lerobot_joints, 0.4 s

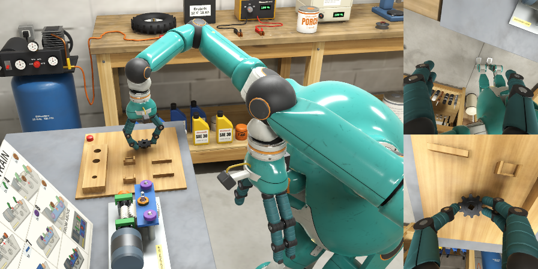R joints 136 107 -107 120 104 -84 41, 409 -380 37, -1 0 -100, 100 -7 -1, 40, tips 0 -29 145, 12 28 147, -12 28 147. L joints 136 89 -69 112 -56 111 -30, 394 266 229, 0 0 -100, 0 -100 0, 126, tips 0 75 145, 12 -74 147, -12 -74 147. Torso joints 383. Base. Camera 716 741 742, -35 -79 -51, -91 41 -1
{"right_j1.pos": 135.6, "right_j2.pos": 107.2, "right_j3.pos": -107.0, "right_j4.pos": 120.1, "right_j5.pos": 104.3, "right_j6.pos": -83.6, "right_j7.pos": 41.0, "right_grip.pos": 32, "right_thumb_x.pos": 0.0, "right_thumb_y.pos": -29.2, "right_thumb_z.pos": 145.3, "right_index_x.pos": 11.5, "right_index_y.pos": 28.3, "right_index_z.pos": 146.5, "right_middle_x.pos": -11.5, "right_middle_y.pos": 27.9, "right_middle_z.pos": 146.7, "left_j1.pos": 136.4, "left_j2.pos": 89.4, "left_j3.pos": -69.5, "left_j4.pos": 111.5, "left_j5.pos": -56.5, "left_j6.pos": 111.0, "left_j7.pos": -30.0, "left_grip.pos": 100, "left_thumb_x.pos": 0.0, "left_thumb_y.pos": 75.1, "left_thumb_z.pos": 145.4, "left_index_x.pos": 11.5, "left_index_y.pos": -74.1, "left_index_z.pos": 146.5, "left_middle_x.pos": -11.5, "left_middle_y.pos": -74.1, "left_middle_z.pos": 146.5, "t1.pos": 383.5, "forward.pos": 0.0, "left.pos": 0.0, "turn_left.pos": 0.0}

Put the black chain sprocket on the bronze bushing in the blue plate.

{"right_j1.pos": 142.4, "right_j2.pos": 95.2, "right_j3.pos": -105.1, "right_j4.pos": 117.9, "right_j5.pos": 111.0, "right_j6.pos": -86.2, "right_j7.pos": 46.2, "right_grip.pos": 20, "right_thumb_x.pos": 0.0, "right_thumb_y.pos": -19.5, "right_thumb_z.pos": 142.9, "right_index_x.pos": 11.5, "right_index_y.pos": 21.3, "right_index_z.pos": 145.3, "right_middle_x.pos": -11.5, "right_middle_y.pos": 18.9, "right_middle_z.pos": 144.7, "left_j1.pos": 136.3, "left_j2.pos": 89.5, "left_j3.pos": -69.5, "left_j4.pos": 111.6, "left_j5.pos": -56.5, "left_j6.pos": 110.9, "left_j7.pos": -30.0, "left_grip.pos": 100, "left_thumb_x.pos": 0.0, "left_thumb_y.pos": 75.1, "left_thumb_z.pos": 145.4, "left_index_x.pos": 11.5, "left_index_y.pos": -74.1, "left_index_z.pos": 146.5, "left_middle_x.pos": -11.5, "left_middle_y.pos": -74.1, "left_middle_z.pos": 146.5, "t1.pos": 384.1, "forward.pos": 0.0, "left.pos": 0.0, "turn_left.pos": 0.0}
